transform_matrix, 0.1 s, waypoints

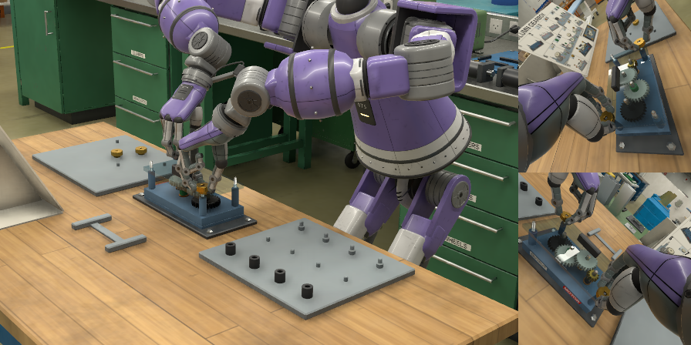R 474 -83 93, 1 0 -100, 96 27 1, 16, tips 13 31 124, 22 60 125, 6 63 126, -10 43 56. L 550 92 92, 1 -1 -100, -42 91 -1, 13, tips 18 -33 123, 28 -60 125, 6 -63 125, -10 -43 56. Base. Camera 1408 1311 662, -59 -73 -34, -78 63 1
right matrix: -0.275 0.961 0.008 0.474 0.962 0.275 -0.001 -0.083 -0.003 0.007 -1.000 0.093; gripper: 0.016; thumb: 0.013 0.031 0.124; index: 0.022 0.060 0.125; middle: 0.006 0.063 0.126; ring: -0.010 0.043 0.056
left matrix: -0.909 -0.417 0.009 0.550 -0.417 0.909 -0.007 0.092 -0.005 -0.010 -1.000 0.092; gripper: 0.013; thumb: 0.018 -0.033 0.123; index: 0.028 -0.060 0.125; middle: 0.006 -0.063 0.125; ring: -0.010 -0.043 0.056
base: 0.000 0.000 0.000

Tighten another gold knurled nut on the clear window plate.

right matrix: -0.300 0.954 0.002 0.475 0.954 0.300 -0.007 -0.086 -0.008 0.000 -1.000 0.093; gripper: 0.002; thumb: 0.014 0.036 0.123; index: 0.022 0.058 0.124; middle: 0.006 0.060 0.125; ring: -0.010 0.042 0.056
left matrix: -0.890 -0.456 0.009 0.551 -0.456 0.890 -0.006 0.092 -0.005 -0.010 -1.000 0.092; gripper: 0.002; thumb: 0.018 -0.037 0.122; index: 0.027 -0.057 0.124; middle: 0.005 -0.060 0.124; ring: -0.010 -0.042 0.056
